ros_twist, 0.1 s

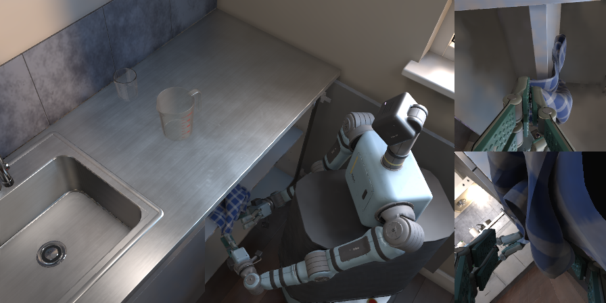R 457 -113 495, 83 51 21, 50 -52 -69, 82. L 510 -38 511, 29 -92 -26, 8 -24 97, 1. Camera 675 782 2090, -11 -61 -78, -99 13 4

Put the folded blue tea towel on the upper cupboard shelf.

right_twist: {linear: {x: -0.028, y: 0.022, z: 0.002}, angular: {x: -0.05, y: -0.04, z: 0.06}}
right_gripper: {position: 0.070}
left_twist: {linear: {x: 0.000, y: 0.000, z: 0.000}, angular: {x: 0.00, y: 0.00, z: 0.00}}
left_gripper: {position: 0.000}
